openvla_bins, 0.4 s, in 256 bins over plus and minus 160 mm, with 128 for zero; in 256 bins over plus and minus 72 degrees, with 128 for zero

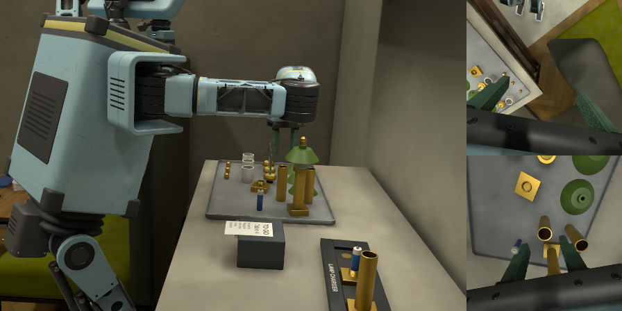R 159 -21 1475, -4 96 28, 92 -7 38, 49. L -252 -312 1646, -4 96 28, -64 -24 73, 110. Base. Camera 1382, 4 -96 -28

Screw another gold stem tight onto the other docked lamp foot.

127 136 130 128 128 128 120 128 128 128 128 128 128 255 128 128 128
